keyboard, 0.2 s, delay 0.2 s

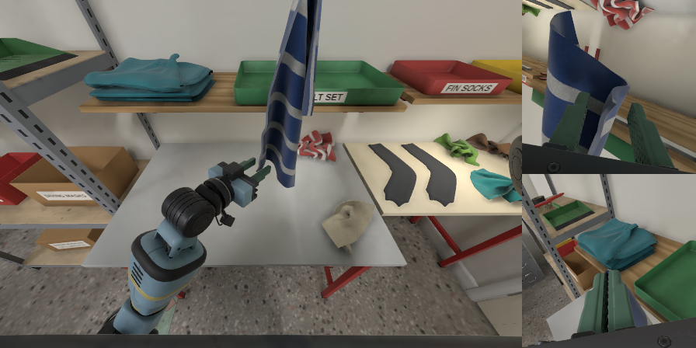R 86 -53 345, -82 27 51, 53 0 85, 2. L -5 314 334, 61 18 77, -79 0 62, 40. Base. Head 0 46. Camera 1306, 0 72 70, 100 0 0

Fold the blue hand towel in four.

R> x2 L> x14
